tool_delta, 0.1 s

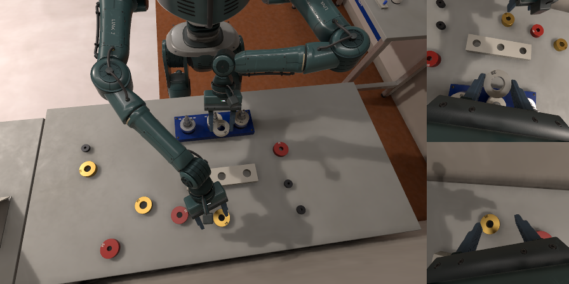R 24 718 55, 24 86 -44, -89 2 -45, 71. L 48 652 333, 1 87 -50, -100 -1 -4, 54. Base. Camera 787, 3 92 39, 100 -3 0

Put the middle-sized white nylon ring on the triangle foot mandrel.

R501500499500500500500 L488545479498500503490 B500500500
